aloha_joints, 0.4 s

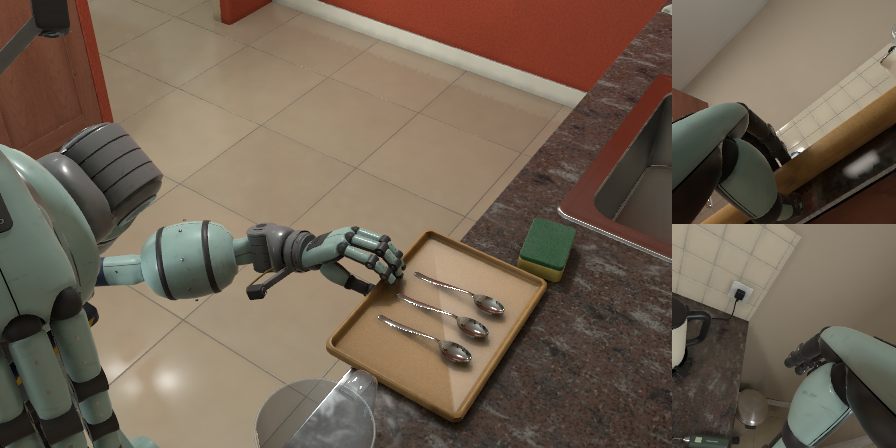R joints 151 21 -91 92 -70 109 -92, 392 -60 440, 0 -1 -100, 93 -36 0, 96, tips 15 -12 123, 21 106 124, 4 106 125, -13 107 122. L joints -36 -3 51 125 140 -37 -105, 308 465 4, 95 10 -29, -29 -3 -96, 28, tips 15 -27 124, 21 -70 125, 4 -70 125, -12 -68 122. Torso joints 355. Camera 661 -182 787, -42 61 -67, 82 58 2
[-0.623, -0.049, 0.892, 2.187, 2.440, -0.645, -1.830, 0.29, 0.015, -0.027, 0.124, 0.021, -0.070, 0.125, 0.004, -0.070, 0.125, -0.012, -0.068, 0.122, 2.637, 0.365, -1.583, 1.605, -1.227, 1.909, -1.598, 1.00, 0.015, -0.012, 0.123, 0.021, 0.106, 0.124, 0.004, 0.106, 0.125, -0.013, 0.107, 0.122, 0.355]

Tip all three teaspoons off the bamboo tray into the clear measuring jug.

[-0.477, -0.110, 0.886, 2.027, 2.675, -0.862, -2.117, 0.18, 0.015, -0.031, 0.125, 0.021, -0.062, 0.125, 0.004, -0.063, 0.125, -0.012, -0.062, 0.122, 2.637, 0.364, -1.583, 1.602, -1.227, 1.910, -1.600, 1.00, 0.015, -0.012, 0.123, 0.021, 0.106, 0.124, 0.004, 0.106, 0.125, -0.013, 0.107, 0.122, 0.355]
